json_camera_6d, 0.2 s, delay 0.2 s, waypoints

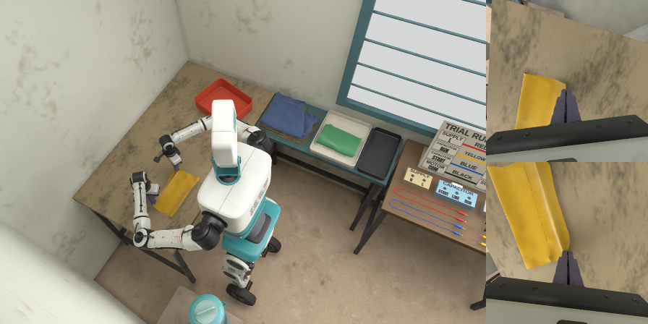R -369 36 2039, 4 52 85, -62 -66 43, 2. L -476 209 1941, 4 51 86, -100 -5 8, 2. Base. Camera 2596, -4 -52 -85
{"right": {"position": [-0.369, 0.036, 2.039], "rotation": [-0.786, 0.546, -0.290, -0.616, -0.659, 0.431], "gripper": 0.002}, "left": {"position": [-0.476, 0.209, 1.941], "rotation": [-0.085, 0.856, -0.510, -0.995, -0.050, 0.081], "gripper": 0.002}, "base": [0.000, 0.000, 0.000]}

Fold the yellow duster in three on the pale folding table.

{"right": {"position": [-0.339, 0.038, 2.013], "rotation": [-0.509, 0.746, -0.429, -0.860, -0.415, 0.297], "gripper": 0.003}, "left": {"position": [-0.447, 0.211, 1.915], "rotation": [-0.438, 0.777, -0.451, -0.898, -0.356, 0.258], "gripper": 0.000}, "base": [-0.001, 0.000, 0.000]}
